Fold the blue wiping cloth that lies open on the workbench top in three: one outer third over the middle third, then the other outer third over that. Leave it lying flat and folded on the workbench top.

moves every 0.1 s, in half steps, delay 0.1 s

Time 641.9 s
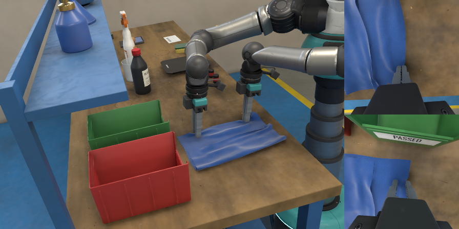C530 R501650478491600499474499596021e515595545 L544650491489599497474500597001e602586450

hold
hold
R499510502502500501500
hold
hold
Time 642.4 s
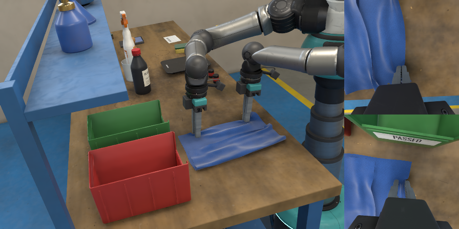C530 R501650478492600499474499596016e516595545 L544650491489599497474500597001e602586450

R499510502502500501493
R499508502
hold
hold
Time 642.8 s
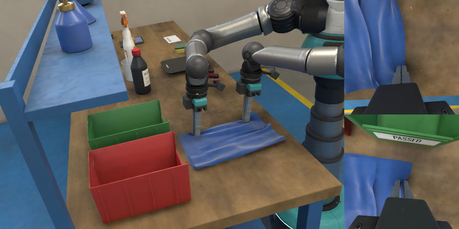C530 R501650478491600499474499596008e516595545 L544650491489599497474500597001e602586450

hold
hold
R499508502501500498495
hold
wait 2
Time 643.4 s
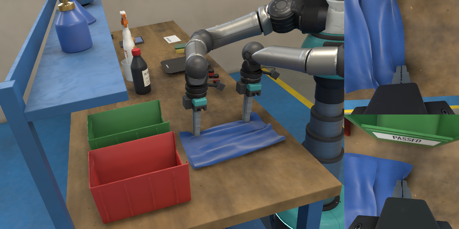C530 R501650478491600499474499596002e516595545 L544650491489599497474500597001e602586450

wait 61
R499502502500500500500 L501500498
R500496500499500502500 L501492498
R501488498 L500484496501498498500
R502480496498498504500 L503480495
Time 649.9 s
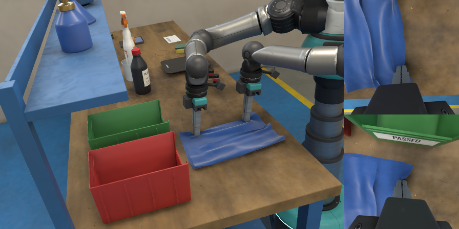C530 R501650478491600499474499596002e515595545 L544649491490599497474500597001e603586450

R502478496 L501480494
R503478495 L501482494
R504480491502500501500 L502482492502500501500
R505480489503500504500 L502482490504500502500
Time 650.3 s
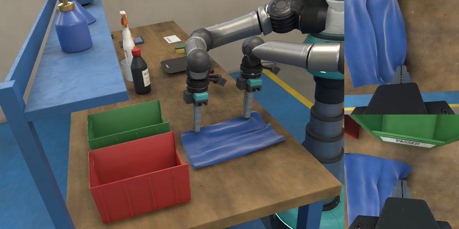C530 R501645477489599498473499596002e515594545 L545645490490599497473500596001e603584449

R503482488503500504500 L502484490504500502500
R503484488504500502500 L502488490504500502500
R502488490505500503500 L502490490504500502500
R502492490505500503500 L502492490504500502500
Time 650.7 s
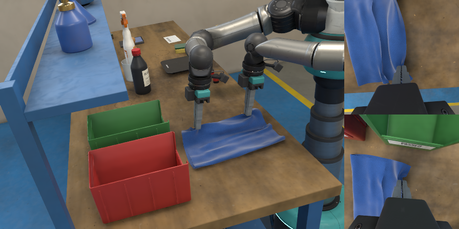C530 R502641475488599500473496596002e515594541 L545642488489599500473497596001e605583446

R501496494
L500500500502500501500
hold
hold
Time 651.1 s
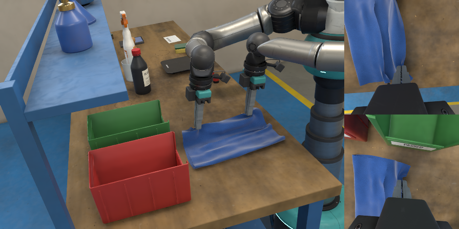C530 R502640473486599503473494596002e515594538 L545641487488599502473495596001e606582444

hold
R500500500 L500500500
R501498498 L501498498
R502492490504500502500 L503492493503500504500
R504486482506500505500 L505486485506500505500
R506482477508500506500e501490461 L506482477508500506500
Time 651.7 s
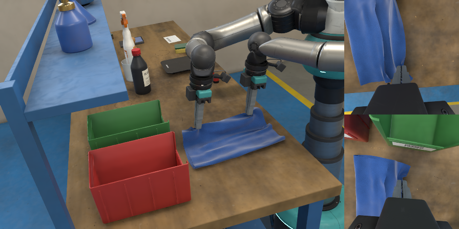C530 R503639472486599504473492596002e515594536 L546640486486599503473493596001e607582443

R507482475510500507500e500480453 L507484475511500505500
R508486473514500509500e502478448 L507488475515500507500
R510492469515500509500e506480443 L508492473515500509500
R508494468515500509500e509478442 L509496471515500509500
